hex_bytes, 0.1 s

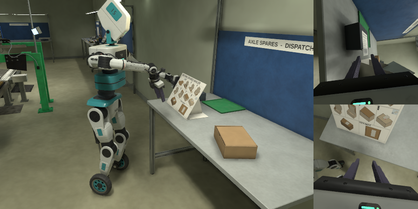R 33 525 1591, 25 90 36, 55 18 -82, 50. L 272 605 2115, 60 28 -75, 18 -96 -22, 40. Base. Camera 700, 0 34 94, 100 0 0

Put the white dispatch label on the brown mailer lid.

8008008008008008009B27FB7DC8867EB8057F6AFE800800800
